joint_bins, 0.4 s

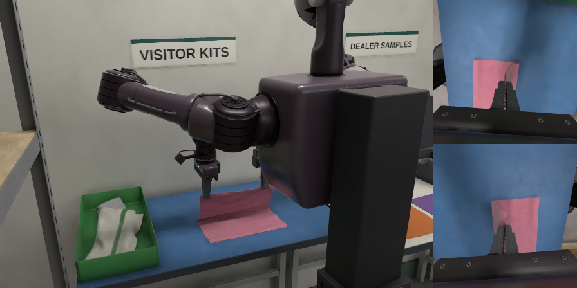R joints 103 20 -112 114 -70 2 96, 387 -41 123, 4 0 -100, -100 4 -5, 2. L joints 108 45 -118 123 -70 0 72, 397 173 126, 4 0 -100, 100 -4 4, 2. Torso joints 745. Base. Camera -578 525 628, 88 -36 -30, -38 -92 -3

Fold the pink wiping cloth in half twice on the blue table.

106 112 107 151 139 70 163 8 102 134 105 157 153 60 141 0 129 128 128 128
